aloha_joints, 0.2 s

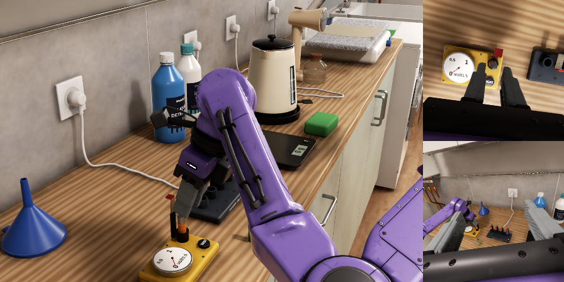R joints 139 44 80 127 64 11 61, 376 92 450, 33 94 -7, 94 -33 4, 94. L joints 134 124 64 124 20 123 1, 341 564 100, 24 24 -94, 70 -71 0, 26. Torso joints 743. Camera -328 744 528, 86 -29 -41, -32 -95 -1
[2.338, 2.166, 1.123, 2.170, 0.347, 2.140, 0.024, 0.28, 2.429, 0.777, 1.389, 2.217, 1.114, 0.188, 1.065, 1.00, 0.743]

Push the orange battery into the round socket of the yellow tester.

[2.262, 2.138, 1.317, 2.266, 0.351, 2.338, -0.037, 0.70, 2.430, 0.778, 1.388, 2.218, 1.115, 0.188, 1.065, 1.00, 0.743]
